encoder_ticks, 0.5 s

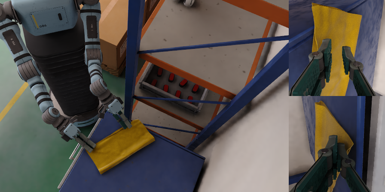R joints 64 -12 26 38 -37 41, 709 21 1128, 72 55 -43, -34 -26 -90, 0. L joints 54 -12 66 -35 -76 120, 663 214 1156, 68 38 -63, 55 30 78, 17. Torso joints 484. Camera 1025 68 2367, -36 21 -91, 33 94 8
2777,1914,2345,2475,1628,2519,0,2658,1913,2798,1648,1185,3418,17,484

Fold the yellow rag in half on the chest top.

2788,1914,2319,2486,1639,2507,0,2626,1905,2880,1562,1078,3482,44,483
